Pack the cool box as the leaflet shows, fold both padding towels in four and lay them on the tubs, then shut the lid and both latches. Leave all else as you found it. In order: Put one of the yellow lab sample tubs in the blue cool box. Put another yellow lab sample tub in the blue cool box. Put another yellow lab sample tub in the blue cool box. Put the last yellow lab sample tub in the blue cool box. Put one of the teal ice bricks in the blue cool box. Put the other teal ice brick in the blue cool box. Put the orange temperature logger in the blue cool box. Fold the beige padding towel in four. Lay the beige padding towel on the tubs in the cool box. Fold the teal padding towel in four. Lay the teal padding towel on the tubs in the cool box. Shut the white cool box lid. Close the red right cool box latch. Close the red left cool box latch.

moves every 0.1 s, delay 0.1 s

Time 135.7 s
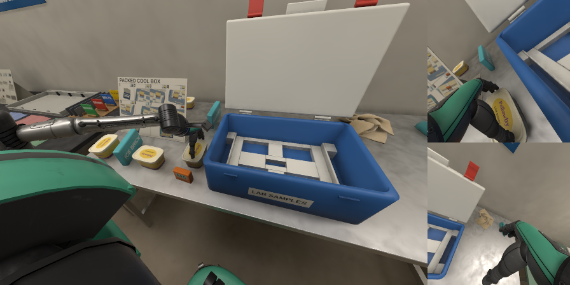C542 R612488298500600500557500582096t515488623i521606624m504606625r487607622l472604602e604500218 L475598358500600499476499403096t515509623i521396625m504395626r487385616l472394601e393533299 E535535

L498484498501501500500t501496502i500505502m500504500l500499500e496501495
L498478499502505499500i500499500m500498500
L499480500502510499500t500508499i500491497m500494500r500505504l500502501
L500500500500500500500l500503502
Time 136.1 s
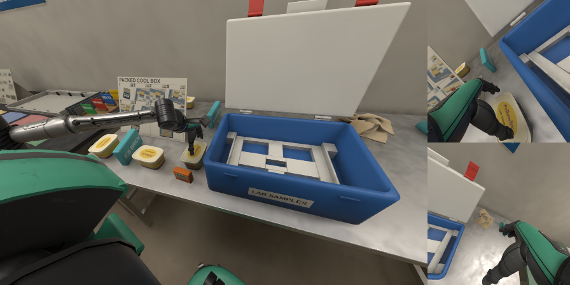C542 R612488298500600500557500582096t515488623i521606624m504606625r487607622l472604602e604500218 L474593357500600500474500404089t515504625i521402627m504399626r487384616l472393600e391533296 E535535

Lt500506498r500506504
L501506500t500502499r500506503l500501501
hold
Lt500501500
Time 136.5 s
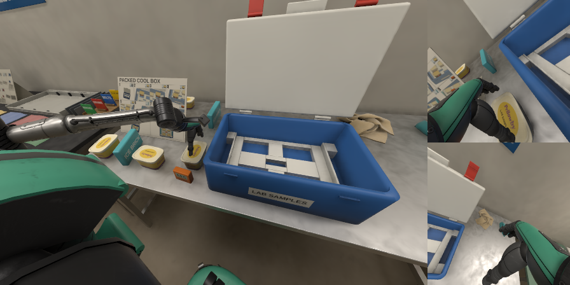C542 R612488298500600500557500582096t515488623i521606624m504606625r487607622l472604602e604500218 L474593357500600500474500404096t515511623i521399626m504394626r487390620l472395602e391532296 E535535

hold
hold
hold
hold
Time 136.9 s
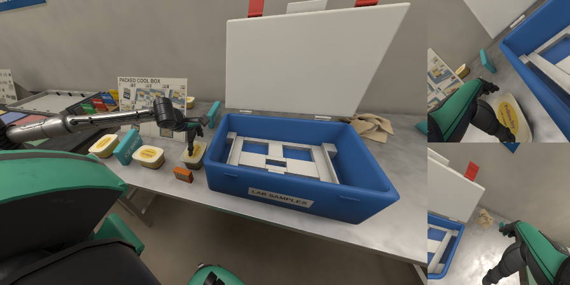C542 R612488298500600500557500582096t515488623i521606624m504606625r487607622l472604602e604500218 L474593357500600500474500404096t515513623i521399626m504394626r487393621l472396602e391533296 E535535

hold
hold
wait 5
L500498499500503500500t500499500i500498499m500501499r500502500l500501500
L499496499501507500500t500495502i500502500m500505500r500505500l500503502
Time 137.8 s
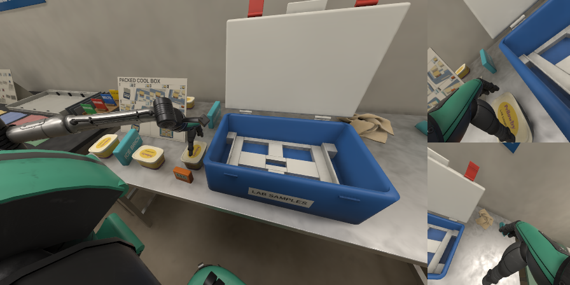C542 R612488298500600500557500582096t515488623i521606624m504606625r487607622l472604602e604500218 L474593357500600500473500404096t515512623i521399626m504394626r487393621l472396602e391532296 E535535

L498493498502512499500t500496501i500502500r500505500
L498492497502516498500t500496501i500499499m500501500r500505500
L498492497501518499500t500492502m499500500l500502501
L498493498501518499500t500498500i500493498m500501500
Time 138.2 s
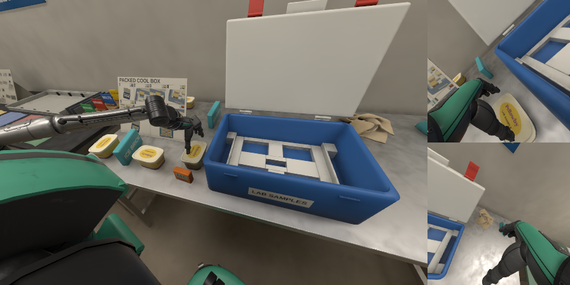C542 R612488298500600500557500582096t515488623i521606624m504606625r487607622l472604602e604500218 L474590356501600502456502410091t515507624i521405627m504398625r487399621l472399604e389531292 E535535

L498493498501518499500t500497500m500501500
L498492499502518498500t500492501i500498499m500503500
L498493498502518498500t500502500i500496499m500502500l500499499
L498495497501517499500t499500500m500501500l500501500
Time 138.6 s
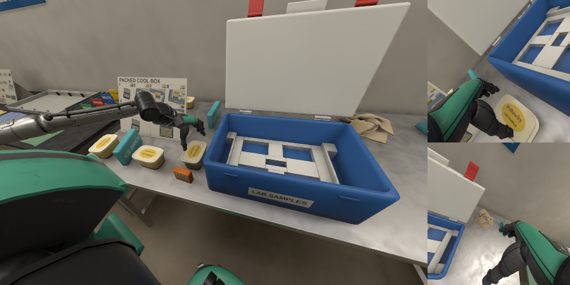C542 R612488298500600500557500582096t515488623i521606624m504606625r487607622l472604602e604500218 L473587356504600504434505425084t515501625i520403627m504400625r487400621l472400605e387529288 E535535

L498497497501517499500t500496500i500498499m500501500
L498498497501518499500t500502499l500499500e498504497
L499499497501518498500t500499500i501500500m500502500l500500501
L500498498500518498500t500506499i500500499m501500500l500502501
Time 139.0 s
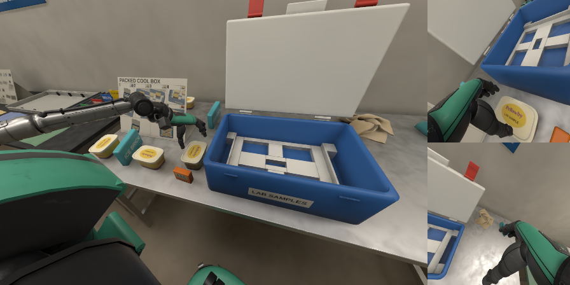C542 R612489298500600500557500582096t515488623i521606624m504606625r487607622l472604602e604500218 L473587355506600504418507443085t515501625i521401626m504401625r487400621l472399604e386530286 E535535

L498500498500518499500m500499500l500501501
L498499499500518499500m500499500
L498499499500518499500i500499500
L498498498500518498500
